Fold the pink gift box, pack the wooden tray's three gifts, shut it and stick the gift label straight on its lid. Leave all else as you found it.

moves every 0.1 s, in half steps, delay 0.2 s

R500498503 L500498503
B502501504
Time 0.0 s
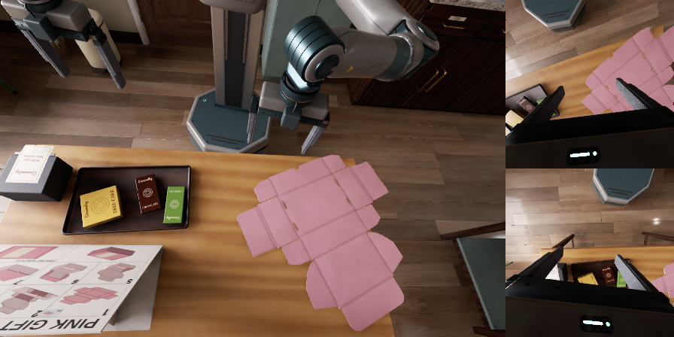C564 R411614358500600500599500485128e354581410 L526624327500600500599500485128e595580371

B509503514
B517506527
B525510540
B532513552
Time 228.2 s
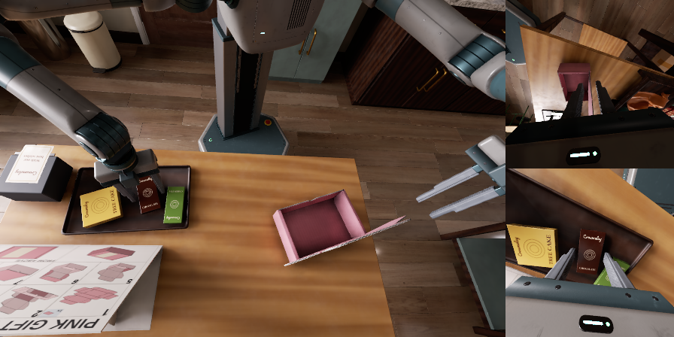C564 R438669305504600491593500536070e372572359 L609616287463590479549500413030e653587379

hold
hold
hold
R501496501
R503496500
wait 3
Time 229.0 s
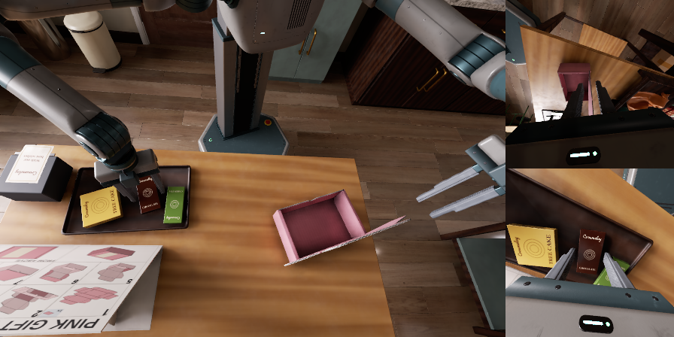C564 R438669305504600491593500536070e372572359 L609616287463590479549500413030e653587379

R500498503500498500496
R500500503
R500500503500500500496
hold
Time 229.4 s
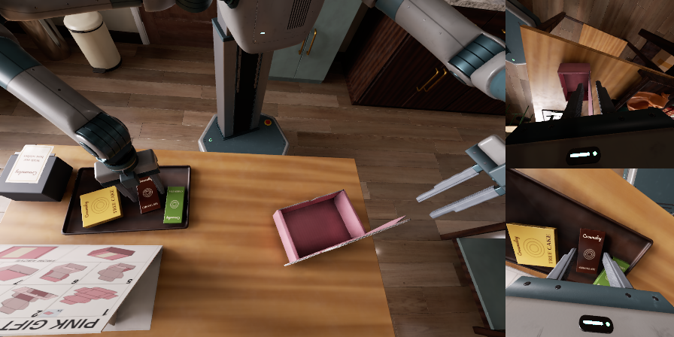C564 R438669305504600491593500537066e372572359 L609616287463590479549500413030e653587379

R500498503499500499496
hold
R500498503500500500496
hold
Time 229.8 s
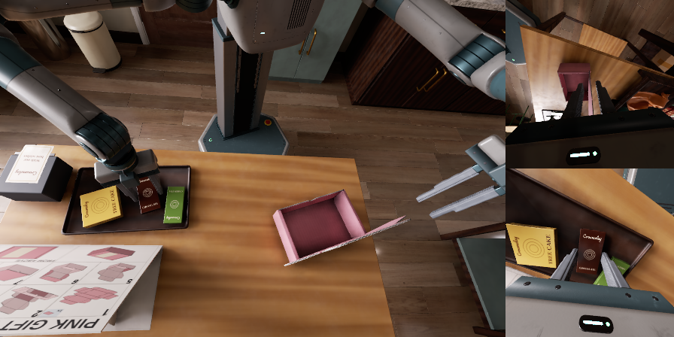C564 R438669305504599491593500537058e372572359 L609616287463590479549500413030e653587379

R501498501500500500496
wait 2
R501466501
R504434501
R516412501
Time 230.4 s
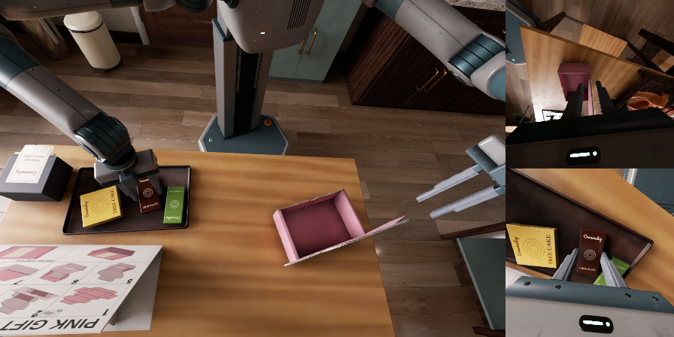C564 R438669305504599491593500537054e372572359 L609616287463590479549500413030e653587379

R534414500500502500500
R559424497
R579434494
R592448493500502500500
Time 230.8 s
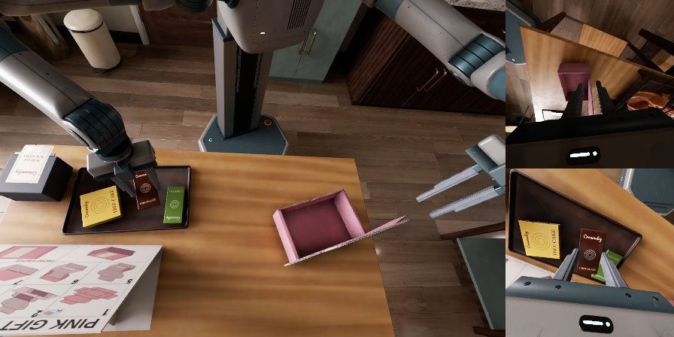C564 R440658304504599490593500536054e371570361 L609616288463590479549500413030e653587379

R595460490e550536414
R593470486500502500500
R591476483
R591482480e568530412
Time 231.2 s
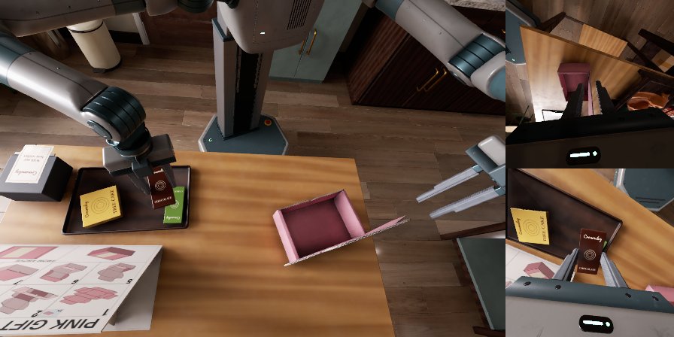C564 R454648303504599491594500535054e377575350 L609616287463591479549500413030e653587379

R592484476
R593484472
R596484469
R598486467497502500500
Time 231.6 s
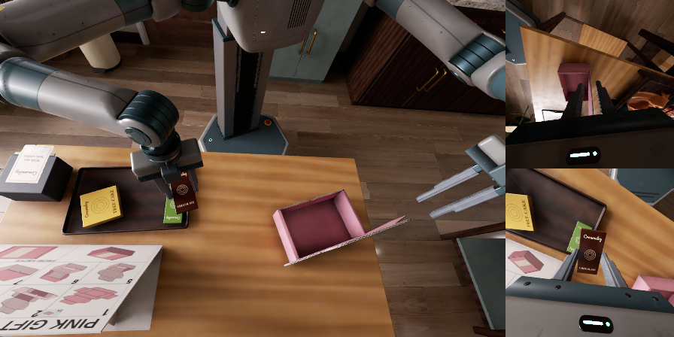C564 R470645299504600491594500535054e388580335 L609616287463591479549500413030e653586379

R598488467
R598488467
R598490467
R598490467e595508439
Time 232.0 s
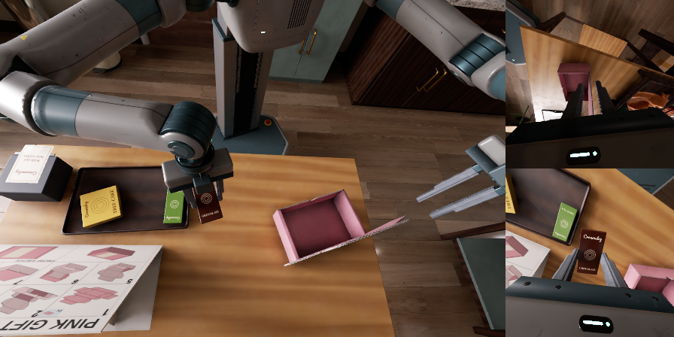C564 R486643293504599490594500534054e402585322 L609616287463591479549500413030e653586379

R598490467
R598492470
R596492475500502500500
R596494480
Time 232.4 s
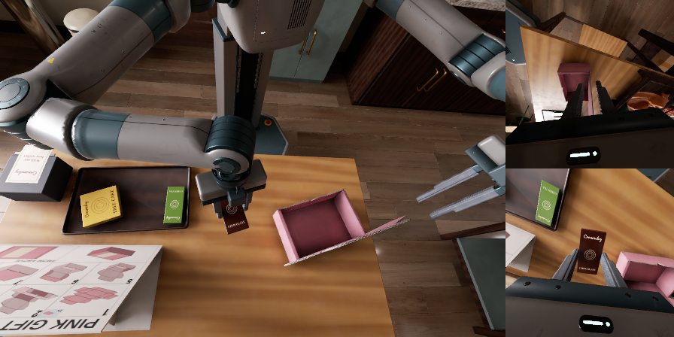C564 R502642287503599490594500534054e418587311 L609616287463591479549500413030e653587379

R595496484
R596498494499500499500
R596498503
R599498514
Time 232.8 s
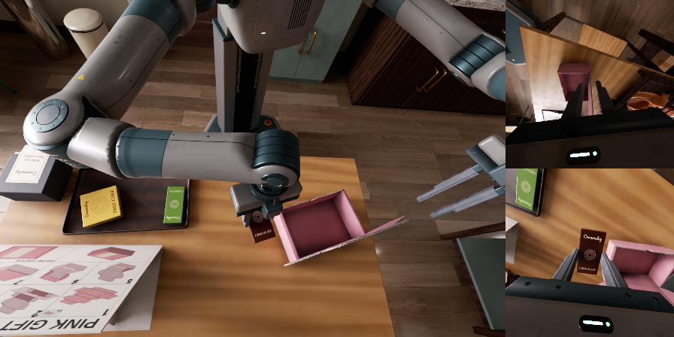C564 R519642283503600491594500533054e434588304 L609616287463591479549500413030e653587379

R599498520
R602500525
R602500528
R599500528
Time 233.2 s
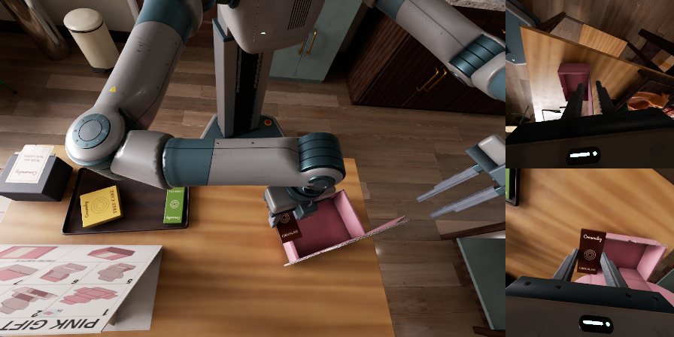C564 R535642284503600491594500533054e450589300 L609616287463590479549500413030e653587379

R598502524
R595504518
R592510510
R586526504
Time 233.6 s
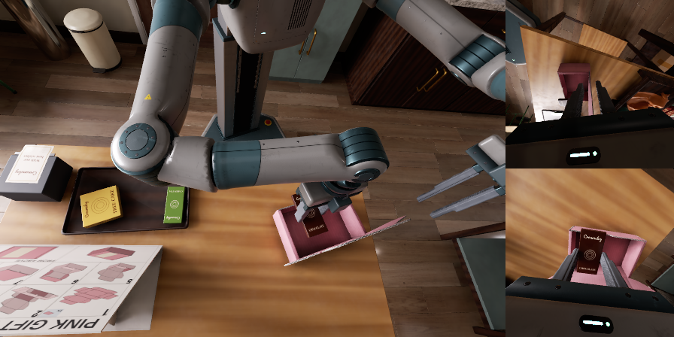C564 R552642288503600491594500533054e467589298 L610616287463590479549500413030e653587379

R578546499
R555568496
R530582493
R510592493
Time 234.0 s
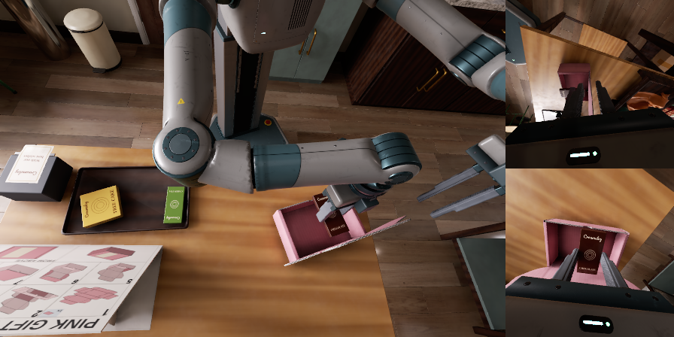C564 R568647289503600491594500533054e481591299 L610616288463590479549500413030e653587379

R501592496
R501574499
R500552503
R499532501
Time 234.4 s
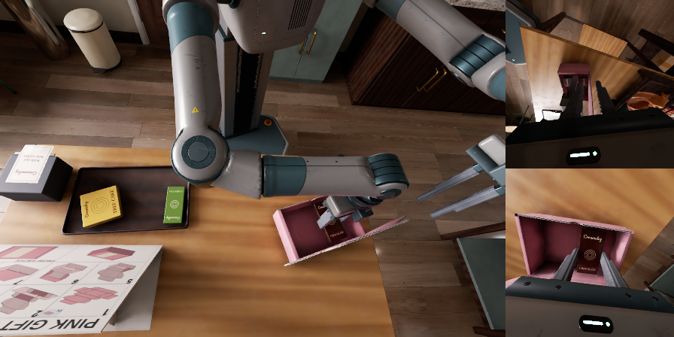C564 R572662287503600491594500533054e485598301 L610616287463590479549500413030e653587379

R499522501
R497512500
hold
hold
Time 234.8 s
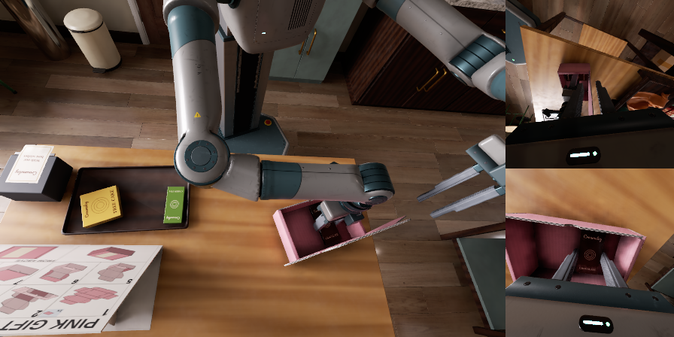C564 R572669287504599490594500533054e485602302 L610616288463590479549500413030e653587379

R499502501500500500514
R499502501500500500512
hold
hold
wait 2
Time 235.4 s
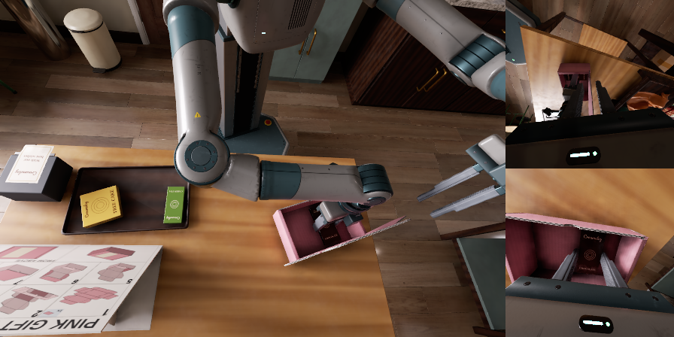C564 R572670287504599490594500533063e485603302 L610616288463590479549500413030e653587379

R497490503
R499462501
R499428501
R497400503
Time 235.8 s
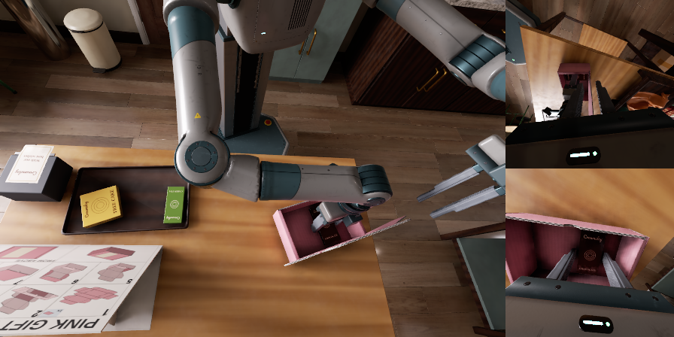C564 R572670287504599491594500533066e485603302 L610616287463590479549500413030e653587379

R490390504
R479402507
R466424506
R446448503
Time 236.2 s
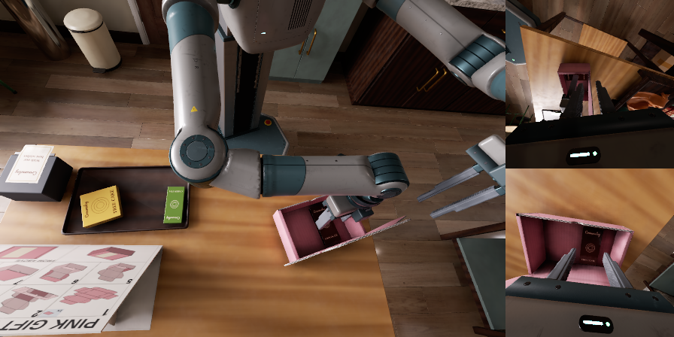C564 R571656288504599490594499533066e484595300 L610616287463590479549500413030e653587379

R426464497e438492494
R402476493
R387482492
R380486493
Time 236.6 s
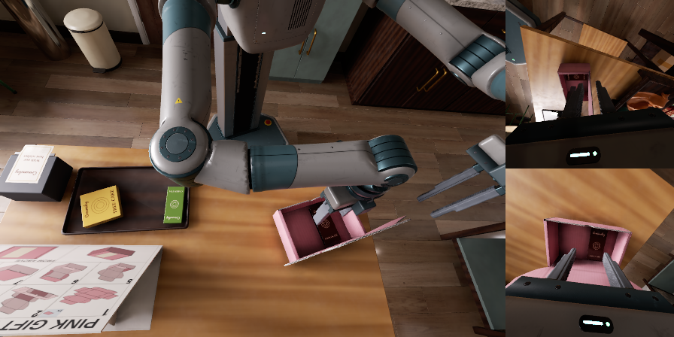C564 R564646288504599490594500533066e477590299 L610616288463590479549500413030e653587379

R378488497
R383492501501502501500
R387496506501504501500
R391500513501508501500
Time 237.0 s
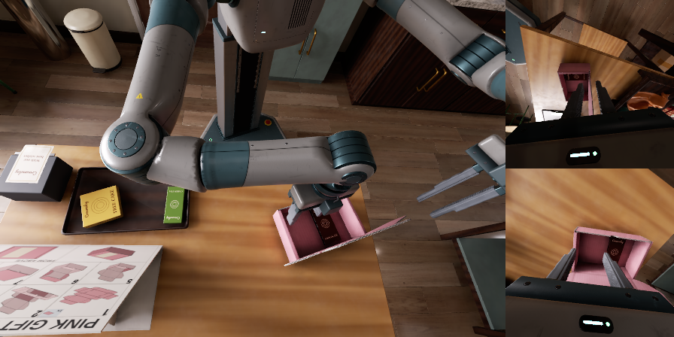C564 R544643286504599490594499533066e458589299 L609616287463590479549500413030e653586379

R394502516503508503500
R395502517503510503500
R397502516503510503500
R395504517503510500500
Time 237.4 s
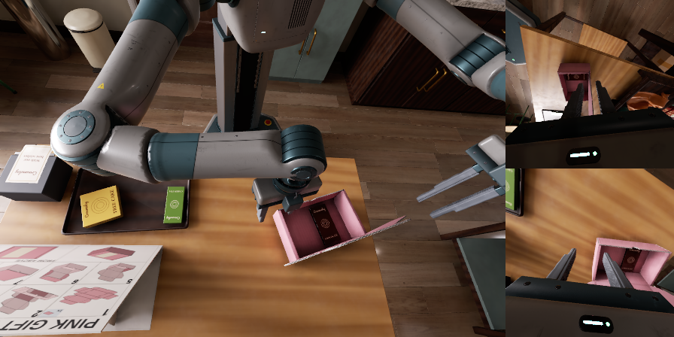C564 R525643287504599490595499530066e440589303 L609616287463590479549500413030e653586379

R395508517503510500500
R395510517503510500500
R397510516503510503500
R398510517503508503500
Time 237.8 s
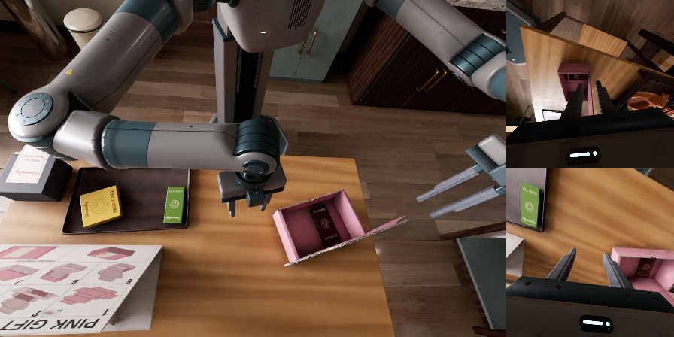C564 R507644290503600492597499524066e423588309 L609616287463590479549500413030e653586379

R398510517501510501500
R398514517501510501500
R395518517503510500500
R394524516504510501500
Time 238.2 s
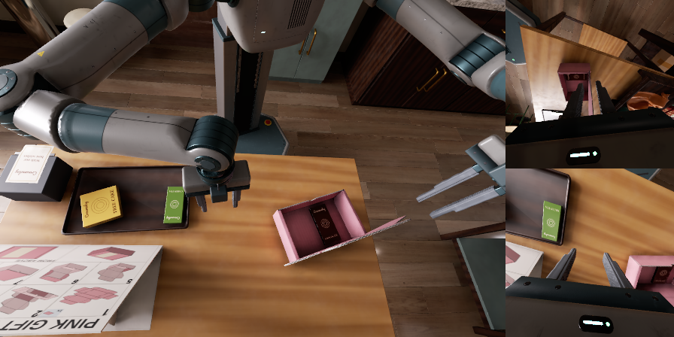C564 R490646292502600493598500519066e407587318 L609616287463590479549500413030e653586379

R395530514504510501500
R404538514504512501500
R414546513504510501500
R429562511504508501500
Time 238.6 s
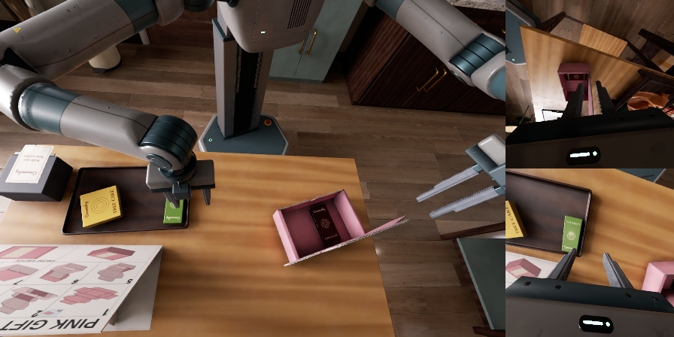C564 R472651294501600495599499513066e393584330 L609616287463590479549500413030e653586379

R446572508501506501500
R469564506
R486546506
R497528503
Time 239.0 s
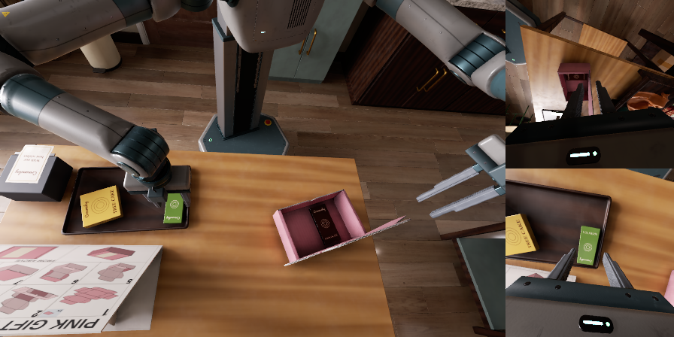C564 R459661296501600497600500508066e385582339 L609616287463590479549500413030e653586379

R500518503
R501510501
hold
hold
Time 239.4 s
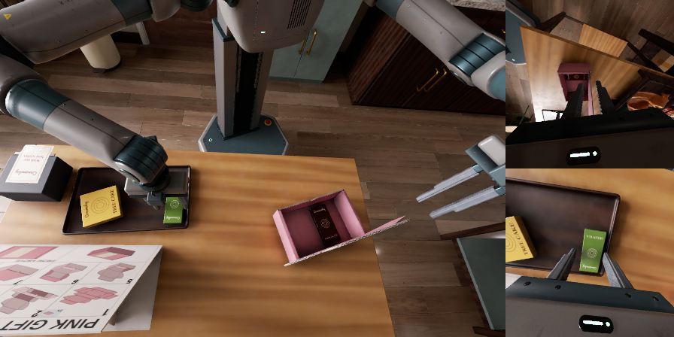C564 R457668296500600497600500507066e384584340 L609616287463590479549500413030e653586379

R499500501
R496500501497500500500
R493502501
R490504501494500500500
R489506503494502500500
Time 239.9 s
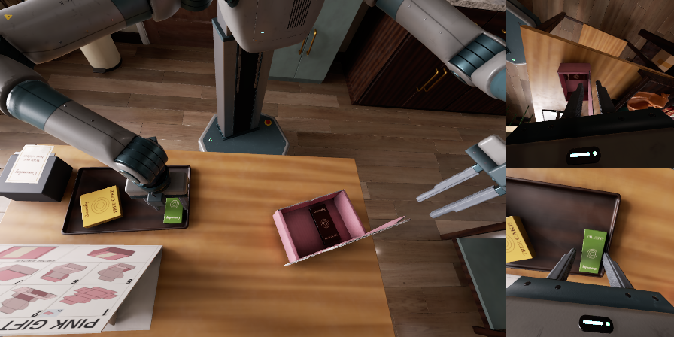C564 R457668296501600497600500507067e384584340 L609616287463590479549500413030e653586379

R487508504493502501500
R487508504
hold
hold
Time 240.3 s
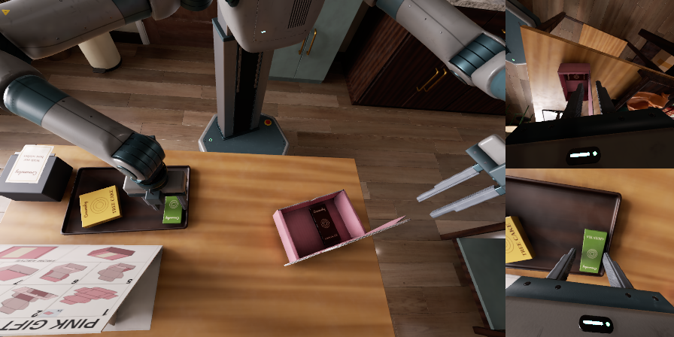C564 R456668296502600493600498507067e383582342 L610616288463590479549500413030e653586379

hold
R497502506503500506500
R501498507506498506500
R500498506506498506500
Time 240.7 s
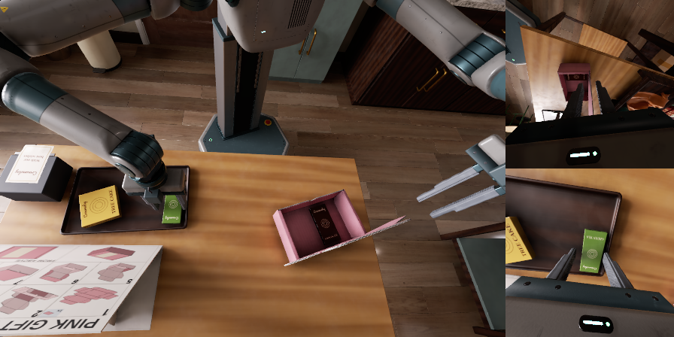C564 R456668296503600492600497506067e382582343 L610616288463590479549500413030e653586379

R496498504
R492498503500500503500
R487498504
R489500503497500503500
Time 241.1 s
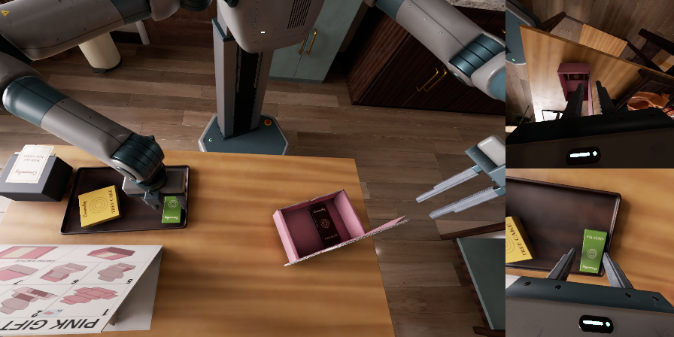C564 R456668296501600495600499507067e383583342 L609616287463591479549500413030e653586379

R494504503
R499506501497500500500
R500506503497500500500
hold
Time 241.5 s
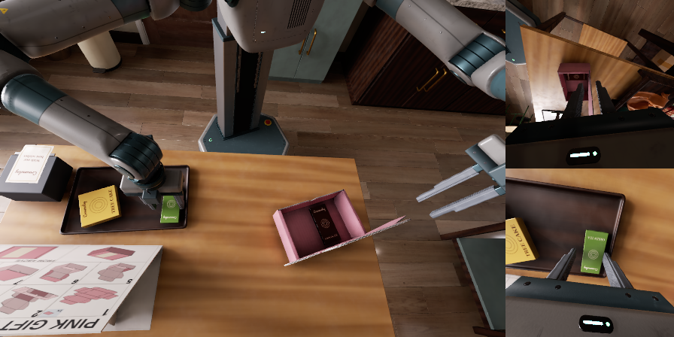C564 R454669297500600494600500507066e382582342 L609616287463590479549500413030e653586379

hold
hold
R501498501499500499496
hold
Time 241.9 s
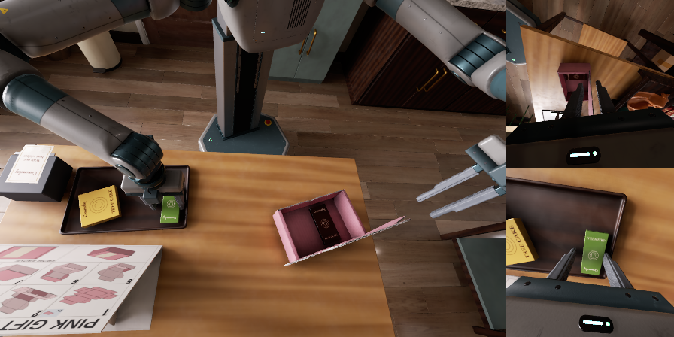C564 R454670297500600493600500507066e382582343 L609616287463590479549500413030e653586379

R501498501500500500496
hold
R501496501500500500496
hold
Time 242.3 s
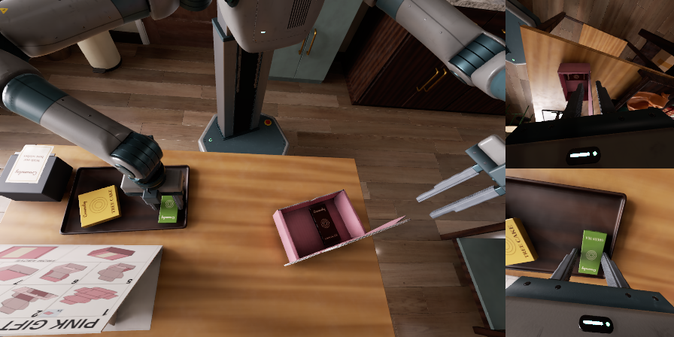C564 R454670297501600493600500507058e382582343 L609616287463590479549500413030e653586379

R500498503499500501496
hold
R500498503500500500496
hold
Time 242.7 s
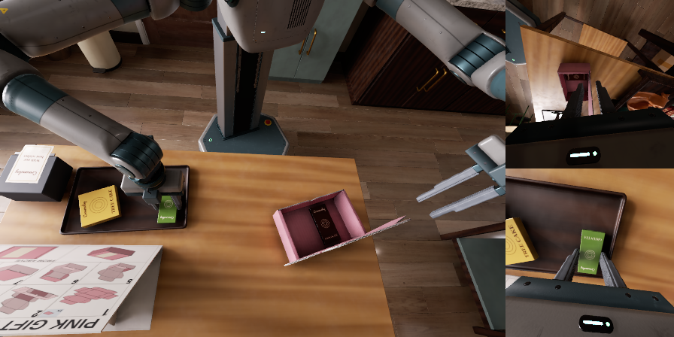C564 R454670297501600493600500507050e382582343 L609616287463590479549500413030e653586379

hold
hold
R501498501500500500496
hold
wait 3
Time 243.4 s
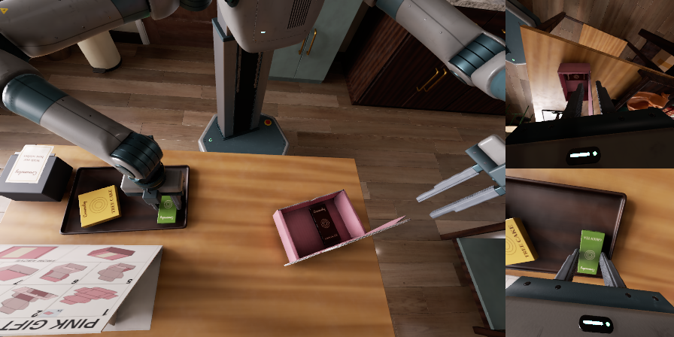C564 R454670296501600493600500506049e382582343 L609616287463590479549500413030e653586379

hold
R501464504
R503434503
R514414503499498501500
R531416503499496501500
R557426506500494500500
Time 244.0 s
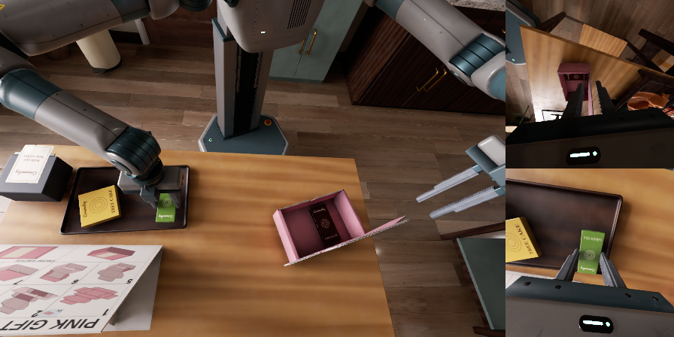C564 R454663296501600493600500507049e381581343 L609616287463590479549500413030e653586379

R579434503500494500500
R592448501500494500500e561518428
R596458497500492500500
R593468492500492500500
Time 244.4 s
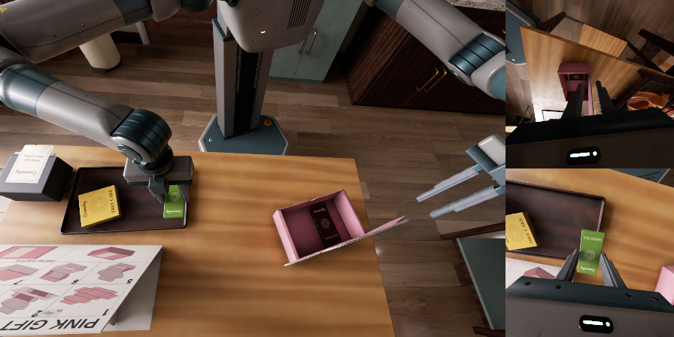C564 R464651297501600492600500510049e385581339 L609616287463590479549500413030e653586379

R591472486500490500500
R591476480500488500500
R592478476500488500500
R593480472500488500500
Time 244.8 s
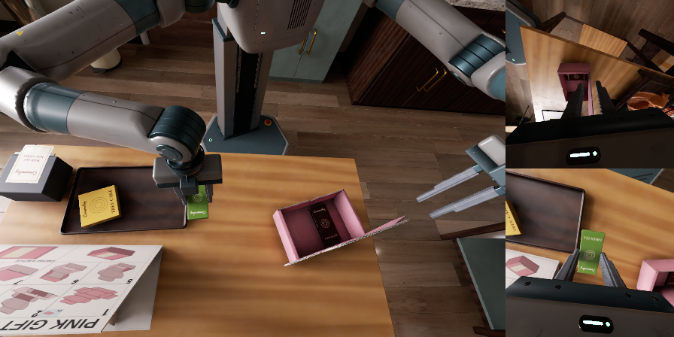C564 R480646295501600492599500515049e396584326 L609616287463590479549500413030e653587379

R595482470499488499500
R598486470499488499500
R599486472499488499500
R598490473499488501500
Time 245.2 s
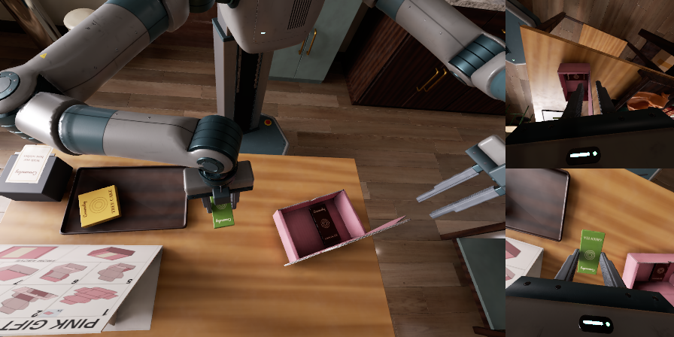C564 R495643289502600493598500522049e411587315 L609616287463591479549500413030e653587379

R599492475497486500500
R599494477497488500500
R598494482499490499500
R598496490
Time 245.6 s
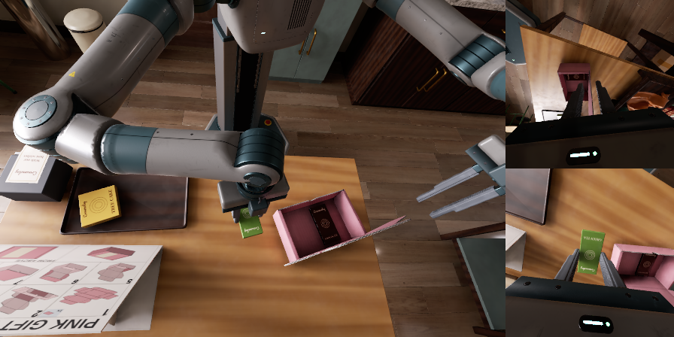C564 R512642284502600493596500529049e427589307 L609616287463591479549500413030e653587379

R599498497499496499500
R600500504e596500477
R600502510
R599506508
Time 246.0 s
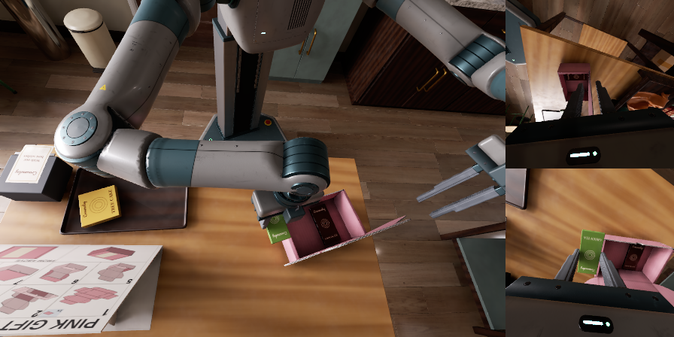C564 R529642282503600493595500533049e443589302 L609616287463591479549500413030e653587379

R596514506
R589528501
R579548500
R555568496
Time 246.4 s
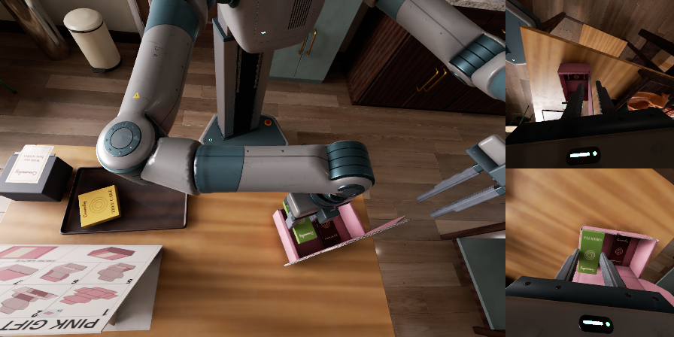C564 R546644283503600493594500533049e459590299 L610616287463590479549500413030e653587379

R531582492
R511590492
R501592496
R499576499
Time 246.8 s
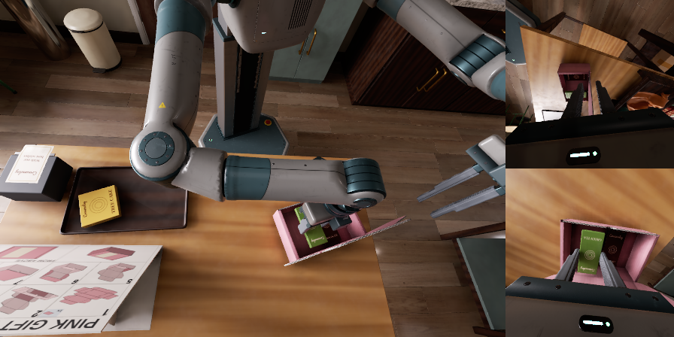C564 R555655282502600493594500533049e469595299 L610616287463590479549500413030e653587379

R499554501
R501534501
R500524503
hold
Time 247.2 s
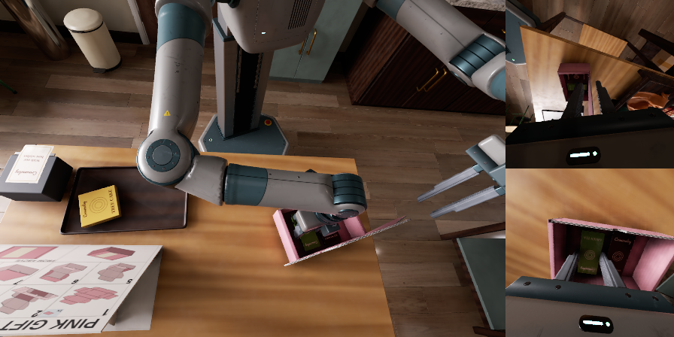C564 R555668281503600493594500533049e469601301 L610616287463590479549500413030e653587379

R499504501500500500500
hold
hold
R499500501500500500514
R499500501500500500509
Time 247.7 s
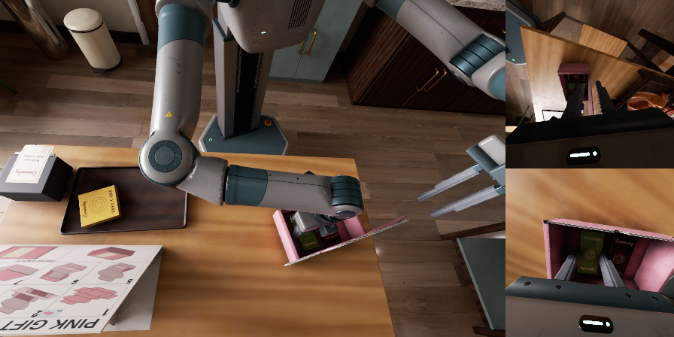C564 R555670281503600493594500533049e470603301 L610616288463590479549500413030e653587379

R499500501
hold
R499478501
R499446501
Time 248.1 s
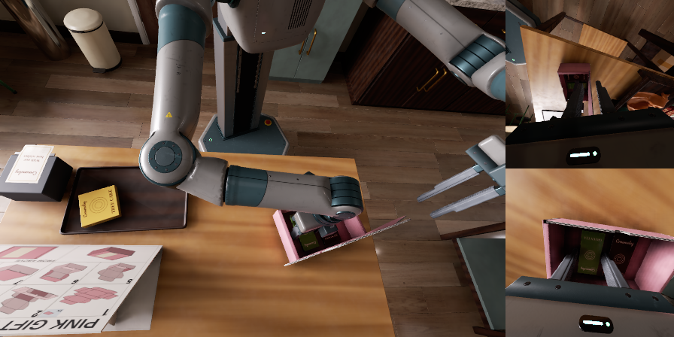C564 R555671281503600493594500533058e470603301 L610616287463590479549500413030e653587379

R497412503
R494392506
R486394508
R476410510500500500500
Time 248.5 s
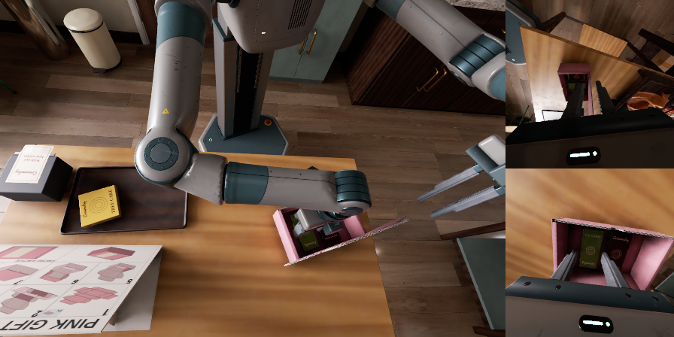C564 R555661281503600492594500533058e469599300 L610616287463590479549500413030e653587379

R458434506
R438454500499500499500
R414472496
R395480494
